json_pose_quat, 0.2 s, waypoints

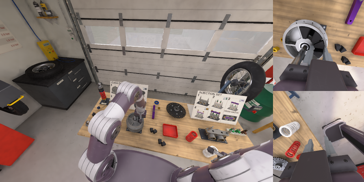R 197 -421 180, 0 1 -100, -96 29 0, 40. L 436 73 132, 0 0 -100, 0 -100 0, 34. Base. Camera 22 15 880, 71 15 -69, 21 -98 0
{"right": {"position": [0.197, -0.421, 0.180], "rotation": [0.001, -0.596, 0.803, 0.004], "gripper": 0.040}, "left": {"position": [0.436, 0.073, 0.132], "rotation": [0.001, -1.000, -0.002, 0.002], "gripper": 0.034}, "base": [0.000, 0.000, 0.000]}

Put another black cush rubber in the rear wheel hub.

{"left": {"position": [0.436, 0.074, 0.131], "rotation": [0.001, -1.000, -0.003, 0.001], "gripper": 0.021}}
